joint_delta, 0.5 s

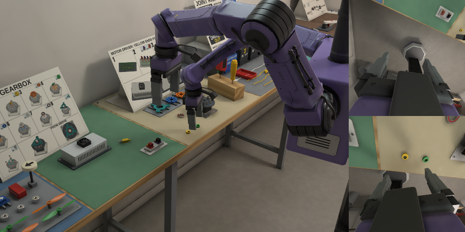R joints 105 14 41 73 -37 -72 51, 560 -145 71, -9 -7 -99, 19 -98 6, 94. L joints 163 26 19 101 -5 -87 48, 481 251 373, 0 0 -100, 0 -100 0, 94. Torso joints 844. Base. Camera -53 1201 895, 41 -78 -48, -88 -48 2

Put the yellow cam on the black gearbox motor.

R429544594453394520596500 L500500500499501498500500 T499
